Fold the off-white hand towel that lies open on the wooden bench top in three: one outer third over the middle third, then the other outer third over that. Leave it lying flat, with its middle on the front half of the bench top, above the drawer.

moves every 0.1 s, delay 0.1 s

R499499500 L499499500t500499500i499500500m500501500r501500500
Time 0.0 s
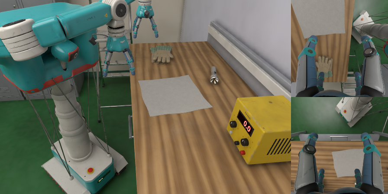C536 R475591425500600500563500577126t500427623i572500623m500572623r428500623e418548382 L499581497500600499437500422126t500573623i573500623m500427623r427500623e495541569

L507504489500499500500t500497501i495500502m500505502r505500502
L518511472500498500500t500490503i485500504m500515504r515500504
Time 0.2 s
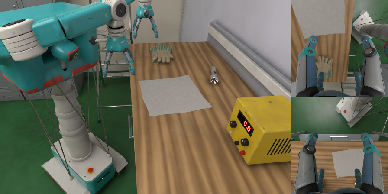C536 R475591425500600500563500577126t500427623i572500623m500572623r428500623e418548382 L499581497501600499437500422126t500572623i572500623m500428623r428500623e495541569

L524518461501498500500t500497501i496500501m500504501r504500501
L525520460500497500500t500488502i482500503m500518503r518500503
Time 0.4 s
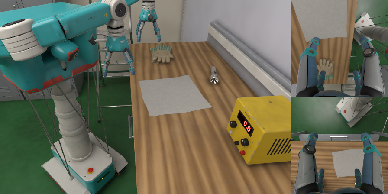C536 R475591425500600500563500577126t500427623i572500623m500572623r428500623e418548382 L506586487500600500439500421116t500566625i563500626m500437626r437500626e503543559

L523521464500497500500t500501498i503500497m500496497r496500497
R499498502 L521523467500498500500t500496501i493500501m500507501r507500501
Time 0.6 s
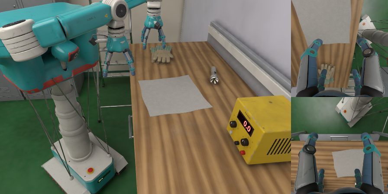C536 R475591425500600500563500577126t500427623i572500623m500572623r428500623e418548382 L511590479500600501441500419106t500562625i558500626m500442626r442500626e507546551

L520525468499498499500t500486501i479500500m500521500r521500500e512511470
L519526470499498499500t500498499i500500499m500500499r500500499e509510473
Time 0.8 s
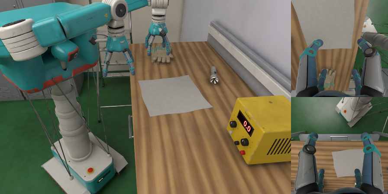C536 R475591425500600500563500577126t500427623i572500623m500572623r428500623e418548382 L516596472500600500442500419099t500559626i554500627m500446627r446500627e510549544

L516526473499498500500t500491499i490500499m500510499r510500499
L515527475t500507497i513500496m500487496r487500496
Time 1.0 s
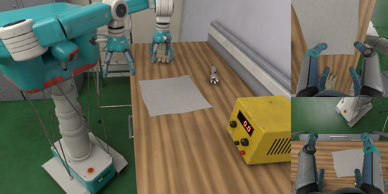C536 R475591425500600500563500577126t500427623i572500623m500572623r428500623e418548382 L520602465500600500443500418094t500556625i551500626m500449626r449500626e512551538

L514528478500499499500i510500497m500490497r490500497
L512530481500498499500t500505499i508500498m500492498r492500498
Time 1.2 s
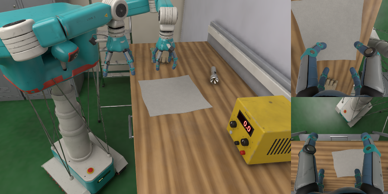C536 R475591425500600500563500577126t500427623i572500623m500572623r428500623e418548382 L524609460500600501444500417102t500559624i556500624m500444624r444500624e513555532

L510532483t500501499i504500499m500497499r497500499
L509534485499499500500t500498500i500500499m500501500r501500500
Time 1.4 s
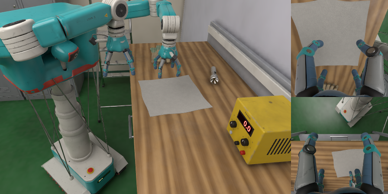C536 R475591425500600500563500577126t500427623i572500623m500572623r428500623e418548382 L526614457500600501445500417106t500560623i559500624m500441624r441500624e514557530

L508536486
L508538488500499499500i499500500
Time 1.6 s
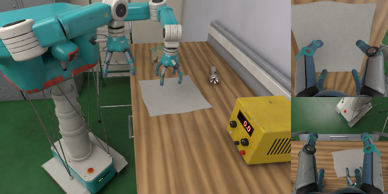C536 R475591425500600500563500577126t500427623i572500623m500572623r428500623e418548382 L528625453499600500445500416104t500559623i558500623m500442624r442500624e515564524

L505528492
L501511497
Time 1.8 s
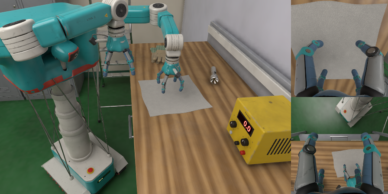C536 R475591425500600500563500577126t500427623i572500623m500572623r428500623e418548382 L530632451500600501446501416103t500558623i558500623m500442624r442500624e515567521

L500500500499500500500
hold
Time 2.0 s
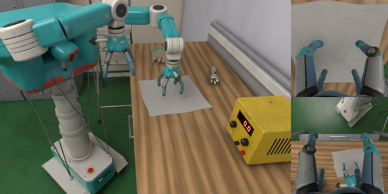C536 R475591425500600500563500577126t500427623i572500623m500572623r428500623e418548382 L530632451500600500446500416103t500558623i558500623m500442624r442500624e515568521

hold
L499507501
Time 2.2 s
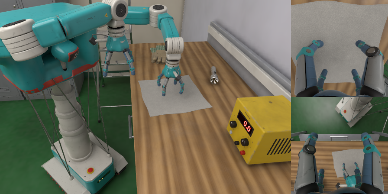C536 R475591425500600500563500577126t500427623i572500623m500572623r428500623e418548382 L530632451500600500446500416103t500558623i558500623m500442624r442500624e515568521

L499522501
L499526500
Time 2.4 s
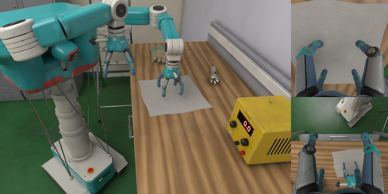C536 R475591425500600500563500577126t500427623i572500623m500572623r428500623e418548382 L530637451500600500446500416103t500558623i558500623m500442624r442500624e515570521

L499520500
L499512500
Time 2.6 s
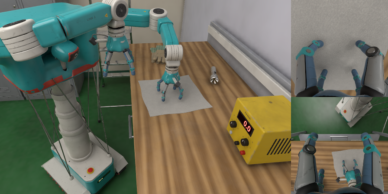C536 R475591425500600500563500577126t500427623i572500623m500572623r428500623e418548382 L530642451500600500446500416103t500558623i558500623m500442624r442500624e515573520

L499507501
L499505501
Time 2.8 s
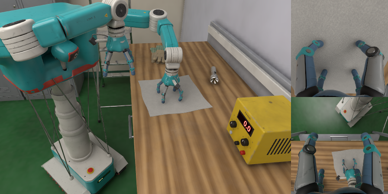C536 R474591425500600500563500577126t500427623i572500623m500572623r428500623e418548382 L530643451501600500446500416103t500558623i558500623m500441623r442500624e515573520

hold
hold
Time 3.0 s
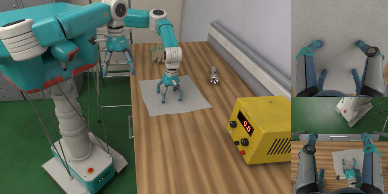C536 R474591425500600500563500577126t500427623i572500623m500572623r428500623e418548382 L530643451501600500446500416103t500558623i558500623m500441623r442500623e515573520

R499503491500493496500t500502500i498500500m500498500r502500500 L496504497m500501500
R498508483500486491500t500507502i489500503m500489503r511500503 L493502492500501501500
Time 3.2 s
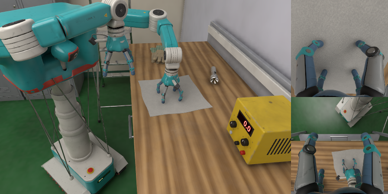C536 R475592424503600500560499580126t500428623i572500623m500572623r428500623e417548380 L530643450501600500446500416104t500558623i558500623m500441623r442500623e515573520

R498510479500484490500t500503500i497500500m500497500r503500500 L489502486500502501500r500500499
R498510480500484490500t500503499i497500499m500497499r503500499 L487502484500502501500
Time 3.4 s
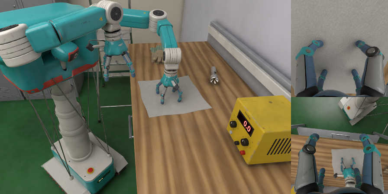C536 R474594419510599501549494587120t500432624i566500625m500566625r434500625e414551374 L528643447501600500445500417103t500558623i558500623m500442623r442500623e514574517

R498510482499484490500t500502499i499500498m500499498r501500498 L485502482500502501500
R498511482498485490500t500503499i498500499m500498499r502500499 L483502479500503501500
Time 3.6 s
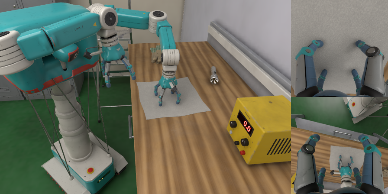C536 R474597415518598502538491592119t500433623i565500624m500565624r435500624e410553368 L525643443501600500444500417104t500558623i558500623m500441623r442500623e514574514

R498512483498486490500t500504500i496500500m500496500r504500500 L482502476500503501500t500500499r500500501
R499512484497486490500t500504500i495500500m500495500r505500500 L482502476500503501500
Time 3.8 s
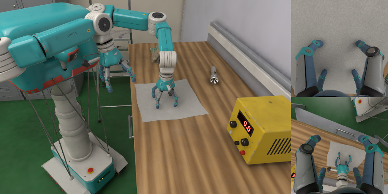C536 R474600411525597503527490596115t500436623i564500623m500564623r436500623e406556363 L522643438501600500442500418103t500558623i558500623m500441623r442500623e513575509

R499511484496486491500t500504500i495500500m500495500r505500500 L482502476500503501500
R499512485496487491500t500503500i496500500m500496500r504500500 L483502477500503501500
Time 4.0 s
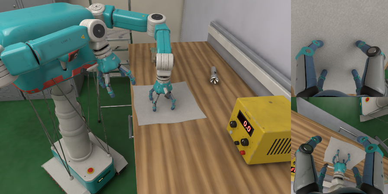C536 R474602407532595503515492598108t500438623i560500623m500560623r440500623e403559359 L518643432501600500440500420103t500558623i558500623m500441623r441500623e512575504

R499513486496487491500t500503500i496500500m500496500r504500500e483510485 L484502479t500500501m500502500r501500500
R499512487496487491500t500503500i495500500m500495500r505500500e483509486 L486502482500502501500
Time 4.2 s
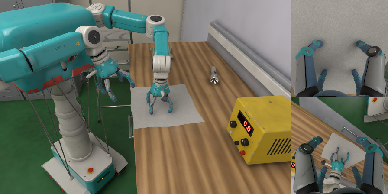C536 R475605404538592504505494600105t500440623i558500623m500558623r442500623e399561356 L515643427501600500439500421103t500558623i558500623m500441623r441500623e510576499

R499512487496488491500t500503500i495500500m500495500r505500500e483509487 L489502486500502501500
R499514488495489491500t500503500i495500500m500495500r505500500e485512489 L491502489
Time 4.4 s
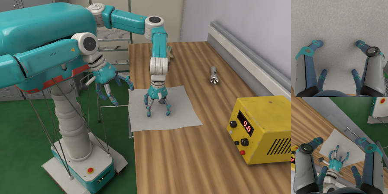C536 R475608401544590505495497600099t500442623i555500623m500555623r445500623e395563353 L513643424501600500438500422103t500558623i559500623m500442623r442500623e509576496

R499513489495489491500t500503500 L493499493500501500500i499500501
R499514490495489492500t500504500i496500500m500496500r504500500 L494495497501501499500
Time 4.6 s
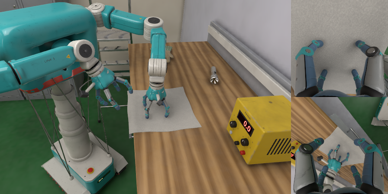C536 R475612399550587505486502599095t500444623i553500623m500553623r447500623e392566350 L512643422501600500438500422103t500558623i559500623m500442623r442500623e508576494

R499514491494490492500t500504500 L495486499501501496500m500501501
R499514492494490491500t500504500i496500500m500496500r504500500 L494478501500500493500m500502500r502500500
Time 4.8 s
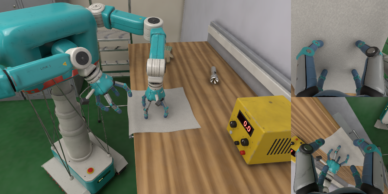C536 R475615396554584506479507597091t500447623i551500623m500551623r449500623e389568349 L511641422504600501437503422102t500558623i558500624m500443623r442500623e508574493

R499513493494490491500t500504500 L490480506500500490500t500495500i494500500m500508501r507500501
R498514494494491492500t500504500i497500500m500497500r503500500 L484486512501500489500t500497500i498500500m500502500r503500500
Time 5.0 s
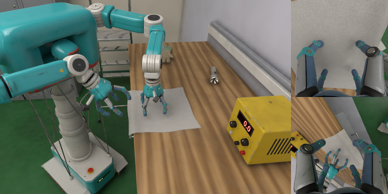C536 R475618395559580506472513595086t500449623i549500623m500549623r451500623e386571347 L509636423511599501437507422098t500557624i557500624m500445623r444500623e509571494

R499515495494492492500t500503500 L476490520502500488500t500494500i492500500m500509500r509500500
R499515497494492492500t500503500i497500500m500497500r503500500 L470492528502500486500t500485499i480500499m500521498r522500498
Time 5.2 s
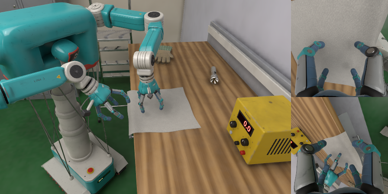C536 R475622393564577507467519592083t500451623i548500623m500548623r452500623e384574346 L504635427520598502438514423093t500554623i554500624m500448623r447500623e509568495

R499514497493492493500t500503500 L466493533501500485500t500498500i497500500m500501500r502500500e501485503
R499514498493492493500t500507500i488500499m500488499r512500499 L464494535501500485500t500501500i500500499m500498500r499500500
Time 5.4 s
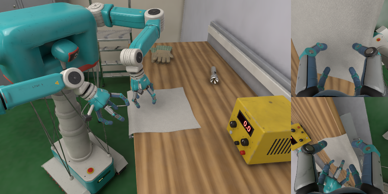C536 R475625392567573507462526589080t500453623i546500623m500546623r454500623e382577345 L497633434531595503440522423074t500546623i543500624m500459623r458500623e510565496

R499515499494493492500t500518497i473500494m500473494r527500494 L465495535502499484500t500502500r494500500
R499515500494493492500t500503500i496500500m500496500r504500500 L468498532502499485500t500498500i497500500m500502500r502500500
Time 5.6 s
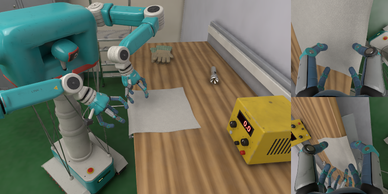C536 R475628392570571508460531586070t500457623i540500623m500540623r460500623e381578345 L491633440540592503443528423083t500550623i547500623m500454623r454500623e510564496

R500516501493493493500t500496500i508500501m500508501r492500501 L470503529502500485500t500496500e488501476
R502517501494494494500t500495501i511500502m500511502r489500502 L473509527502500485500t500495500i495500500m500505500r505500500e483498468
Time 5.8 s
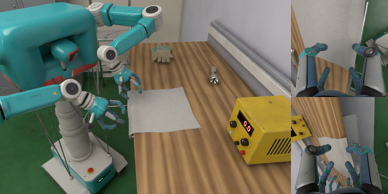C536 R475632392574566508456539581062t500460623i536500622m500536622r464500622e379583345 L483633448553585505448537423079t500548623i545500623m500455623r455500623e507563489

R504517501494494493500t500498501i507500501m500507501r493500501 L477514523502500485500t500495500i496500500m500504500r504500500e475495460
R504518500494495493500i502500500m500502500r498500500 L481518518502499485500t500495500e471499458
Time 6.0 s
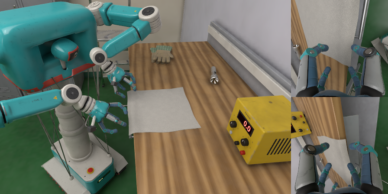C536 R476637392577563509455545577069t500459623i541500623m500541623r459500623e378588346 L478636453562578506452544424073t500544623i543500623m500457623r457500623e502562481

R505516501494495494500 L486518509502499485500t500493499i489500498m500511498r511500498e465505458
R505518502494495494500t500501500i499500500m500499500r501500500 L490519503502500485500t500498500i499500500m500501500r501500500e462511461
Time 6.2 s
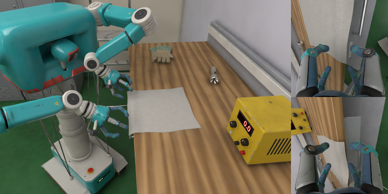C536 R478640392580560509454551573070t500458624i542500623m500542623r458500623e378591347 L475640455571570508458551424067t500541623i540500623m500460623r460500623e494563471

R505518501494496494500 L493520500501500484500e461515465
R505517501494497495500 L495518500501500485500e462516471
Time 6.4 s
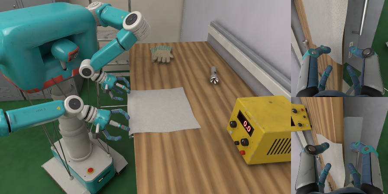C536 R478644393582557509454555570069t500459624i541500623m500541623r459500623e378594347 L474644455577563508463555425064t500540623i538500623m500462623r462500623e490564467

R503509501496498497500 L497510500501500491500e477510484
R500502501 Le492504495
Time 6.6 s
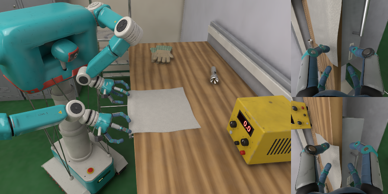C536 R480648393583555509454559566068t500459623i541500623m500541623r459500623e378599349 L473647455584554509470559426068t500541623i540500623m500460623r460500623e480569459

L499500501
L499499501500500500500
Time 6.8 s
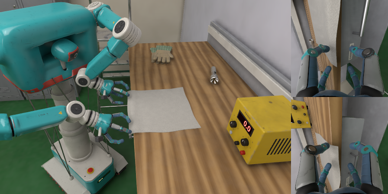C536 R480648393583555509454559566068t500459623i541500623m500541623r459500623e377599349 L473648455584554509470559426068t500541623i541500623m500459623r459500623e480569459

hold
hold
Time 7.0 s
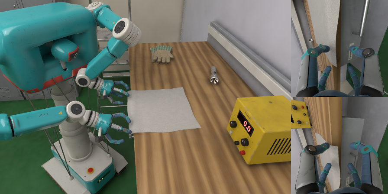C536 R480648393583555509454559566068t500459623i541500623m500541623r459500623e377599349 L473648455584554509470560426068t500541623i541500623m500459623r459500623e480569459

hold
R500497501
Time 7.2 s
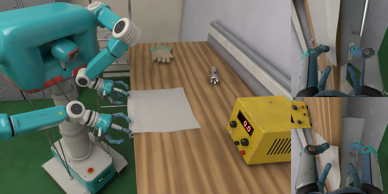C536 R480648393583555509454559566068t500459623i541500623m500541623r459500623e377599349 L473648455584554509470560426068t500541623i541500623m500459623r459500623e480569459

L499498501
hold
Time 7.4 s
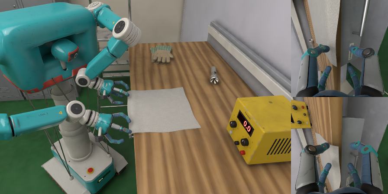C536 R480647393583555509454559566068t500459623i541500623m500541623r459500623e377599349 L473648455584554509470560426068t500541623i541500623m500459623r459500623e480569459

R499498500
hold
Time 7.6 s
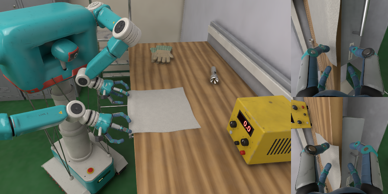C536 R480647393583555509454559566068t500459623i541500623m500541623r459500623e378599349 L473647455584554509470560426068t500541623i541500623m500459623r459500623e480569459

hold
R510499503 L510499502e500491500
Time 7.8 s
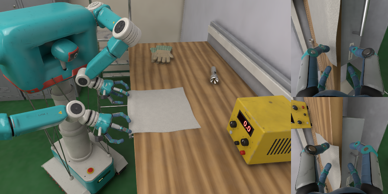C536 R480647393583555509454559566068t500459623i541500623m500541623r459500623e377599349 L473647455584554509470560426068t500541623i541500623m500459623r459500623e480569459

R519500504 L519499504e502482501
R519501504 L519499504e504487503
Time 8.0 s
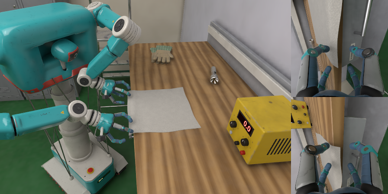C536 R484648394583555509454559566068t500459623i541500623m500541623r459500623e381599351 L477647456584554509470560426068t500541623i541500623m500459623r459500623e480565459

R513500502 L513499503
R506499502500500499500 L507499502
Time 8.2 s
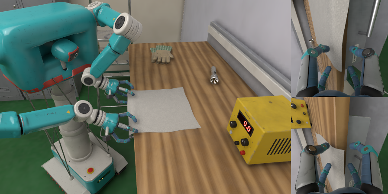C536 R487648394583555509454559566068t500459623i541500623m500541623r459500623e384598352 L481648456584554509470560426068t500541623i541500623m500459623r459500623e482563460

hold
hold
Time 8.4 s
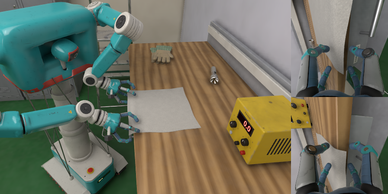C536 R488648394584554509455559566068t500459623i541500623m500541623r459500623e384599353 L481648457584554509470560426068t500541623i541500623m500459623r459500623e482563460

Rt500501500 Li499500500m500501500r501500500
hold
